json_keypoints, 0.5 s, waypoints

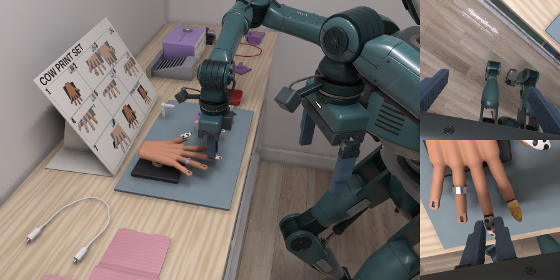R 481 -81 80, 1 0 -100, -40 -91 0, 14. L 367 219 277, 0 0 -100, 0 -100 0, 110. Base. Camera 635 644 666, -16 -78 -60, -98 19 1
{"right": {"points": [480.2, -80.6, 199.6, 487.8, -65.5, 79.6, 474.1, -96.4, 79.6]}, "left": {"points": [366.9, 218.6, 396.9, 367.0, 153.6, 276.9, 366.9, 283.6, 276.9]}, "base": [0.0, 0.0, 0.000]}

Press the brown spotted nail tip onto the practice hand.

{"right": {"points": [480.2, -80.5, 199.4, 484.8, -71.8, 79.4, 476.7, -90.1, 79.4]}}
